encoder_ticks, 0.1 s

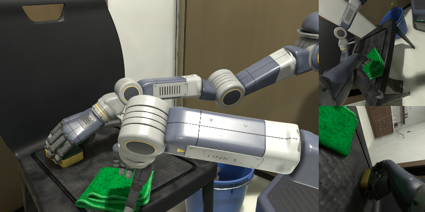R joints -9 75 -19 18 25 -36 -49, 820 -41 460, 52 -23 -82, 61 77 17, 58, tips 13 8 124, 21 81 126, 4 81 126, -12 80 122, -28 86 109. L joints 31 87 -77 43 115 -81 -91, 645 191 506, 26 -3 -97, 10 99 0, 96, tips 15 12 123, 21 -106 124, 4 -106 125, -13 -107 122, -28 -104 102. Torso joints 68. Camera 626 703 904, -7 -92 -38, -100 7 0
1947,2899,1827,2255,2338,1643,1490,58,13,8,124,21,81,126,4,81,126,-12,80,122,-28,86,109,2403,3043,1176,2536,3353,1130,1010,96,15,12,123,21,-106,124,4,-106,125,-13,-107,122,-28,-104,102,68

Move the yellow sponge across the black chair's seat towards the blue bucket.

1948,2896,1828,2256,2340,1645,1488,41,15,13,125,21,80,126,4,80,126,-12,76,122,-28,81,109,2402,3043,1176,2535,3353,1130,1010,96,15,12,123,21,-106,124,4,-106,125,-13,-107,122,-28,-104,102,68
